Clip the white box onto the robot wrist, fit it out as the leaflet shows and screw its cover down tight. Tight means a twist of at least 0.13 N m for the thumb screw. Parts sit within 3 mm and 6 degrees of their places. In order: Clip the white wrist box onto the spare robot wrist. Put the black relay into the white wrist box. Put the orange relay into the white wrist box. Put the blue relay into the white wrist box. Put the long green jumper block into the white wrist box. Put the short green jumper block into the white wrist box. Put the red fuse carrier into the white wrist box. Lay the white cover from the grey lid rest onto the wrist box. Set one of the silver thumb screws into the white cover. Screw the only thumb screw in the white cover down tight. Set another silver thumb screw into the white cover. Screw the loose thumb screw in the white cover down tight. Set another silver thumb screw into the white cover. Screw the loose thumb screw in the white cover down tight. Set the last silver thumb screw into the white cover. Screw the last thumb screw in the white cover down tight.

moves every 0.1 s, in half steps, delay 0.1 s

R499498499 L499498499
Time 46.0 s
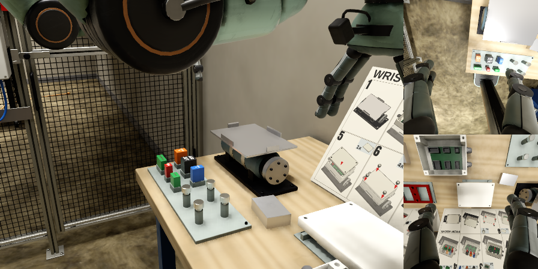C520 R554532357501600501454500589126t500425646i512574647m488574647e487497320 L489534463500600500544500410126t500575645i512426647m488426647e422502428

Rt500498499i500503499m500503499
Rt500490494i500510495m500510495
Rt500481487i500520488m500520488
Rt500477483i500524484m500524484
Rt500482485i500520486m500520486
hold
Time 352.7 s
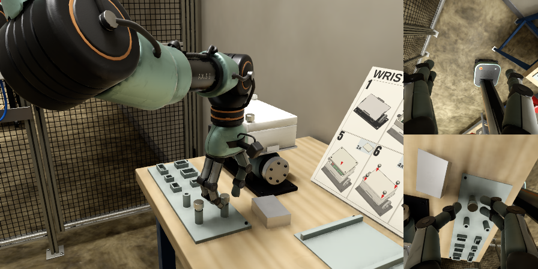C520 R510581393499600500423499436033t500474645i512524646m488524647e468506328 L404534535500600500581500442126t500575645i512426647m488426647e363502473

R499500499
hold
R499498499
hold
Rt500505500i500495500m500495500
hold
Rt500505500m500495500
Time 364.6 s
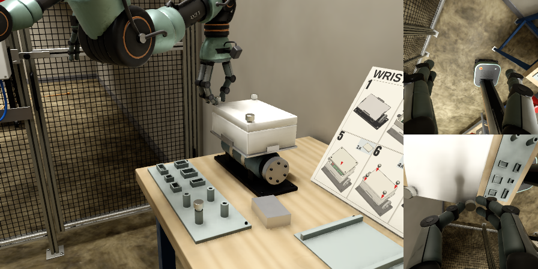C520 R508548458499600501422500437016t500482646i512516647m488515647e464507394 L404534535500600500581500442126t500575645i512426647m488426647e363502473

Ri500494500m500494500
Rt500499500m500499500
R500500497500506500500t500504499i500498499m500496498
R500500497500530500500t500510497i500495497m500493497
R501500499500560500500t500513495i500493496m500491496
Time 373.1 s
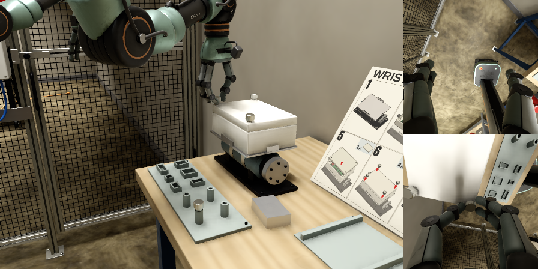C520 R508548458499600501423500436016t500481646i512514646m488515646e464508393 L404534535500600500581500442126t500575645i512426647m488426647e363502473

Ri500495500m500496500
Ri500495500m500496500
Ri500501500m500495500
R501498499500516500500t500506498i500497498m500497498
R501498499500546500500t500511496i500493497m500494497
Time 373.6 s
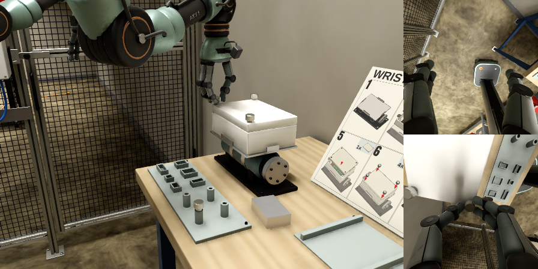C520 R508548458499600501422500438013t500481646i512511647m488511647e464508393 L404534535500600500581500442126t500575645i512426647m488426647e363502473

R500498500500574500500t500512495i500491496m500493496
R499498499500594500500t500510496m500491496
R500496497500600500500
R500496497500602500500t500510497i500491497
R500496497500604500500t500512495i500490496m500490496
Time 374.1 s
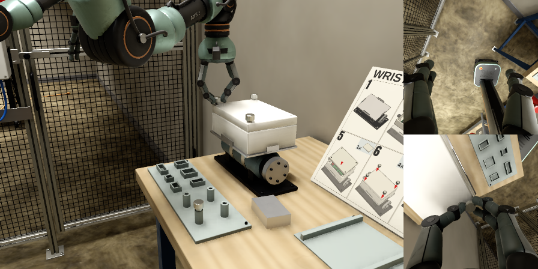C520 R508549458500600501402500521010t500483645i512510646m488511646e464507394 L404534535500600500581500442126t500575645i512426647m488426647e363502473

R500496497501604499500t500513495i500489496m500489496
R500496497501606499500t500514494i500488495m500488495
R499496496500606500500
R499496496500606500500
R499496496500604500500
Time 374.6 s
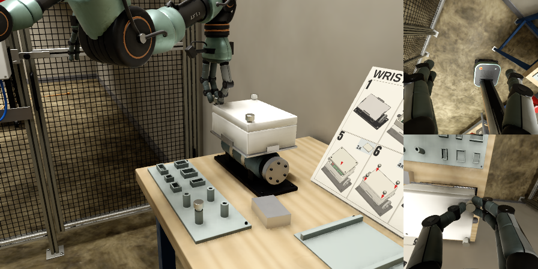C520 R508549459501600501465500594009t500484645i512510646m488510646e464508394 L404534535500600500581500442126t500575645i512426647m488426647e363502472

R499496496500604500500
R499496496500604500500
R499496496501606499500
R499496496501606499500
R499496496500606500500
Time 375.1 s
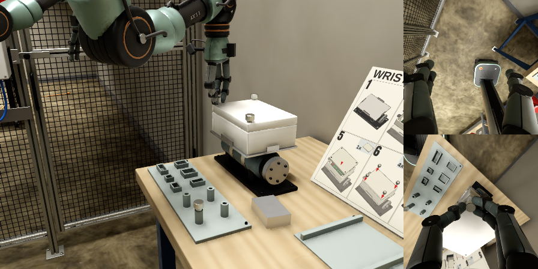C520 R508549459502600500559499581009t500484645i512510646m488510646e464508393 L404534535500600500581500442126t500575645i512426647m488426647e362502472

R500496497500604500500
R500496497500604500500
R499496496500604500500
R499496496500606500500t500512495i500489496m500490496
R499496496501604499500t500514494i500488495m500489495
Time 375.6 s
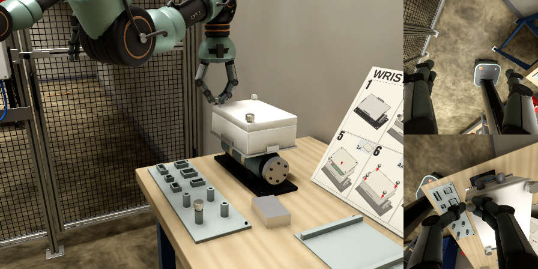C520 R509549458501600498600499495009t500484645i512510646m488510646e464507394 L404534535500600500581500442126t500575645i512426647m488426647e362502472

R499496496501606499500
R497496497501602501500
R497496497501606501500
R499496496500604500500
R499496496500604500500
